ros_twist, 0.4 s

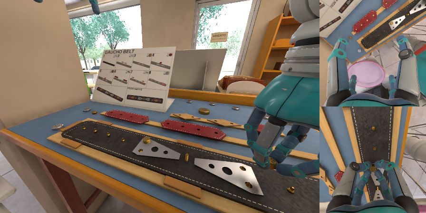R 323 -130 920, 0 0 -100, -50 87 -1, 15, tips 0 -13 124, 14 0 123, 0 15 124, -14 0 124. L 394 239 1182, 0 0 -100, 0 -100 0, 126, tips 0 73 123, 73 0 123, 0 -73 123, -73 0 123. Base. Camera 168 18 1060, 91 18 -38, 19 -98 0

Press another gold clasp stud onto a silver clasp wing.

right_twist: {linear: {x: -0.039, y: 0.060, z: -0.039}, angular: {x: 0.01, y: 0.00, z: 0.18}}
right_gripper: {position: 0.000}
right_thumb: {thumb_x: 0.000, thumb_y: 0.000, thumb_z: 0.000}
right_index: {index_x: 0.000, index_y: 0.000, index_z: 0.000}
right_middle: {middle_x: 0.000, middle_y: 0.000, middle_z: 0.000}
right_ring: {ring_x: 0.000, ring_y: 0.000, ring_z: 0.000}
left_twist: {linear: {x: 0.000, y: 0.000, z: 0.000}, angular: {x: 0.00, y: 0.00, z: 0.00}}
left_gripper: {position: 0.126}
left_thumb: {thumb_x: 0.000, thumb_y: 0.000, thumb_z: 0.000}
left_index: {index_x: 0.000, index_y: 0.000, index_z: 0.000}
left_middle: {middle_x: 0.000, middle_y: 0.000, middle_z: 0.000}
left_ring: {ring_x: 0.000, ring_y: 0.000, ring_z: 0.000}
cmd_vel: {linear: {x: 0.000, y: 0.000}, angular: {z: 0.000}}
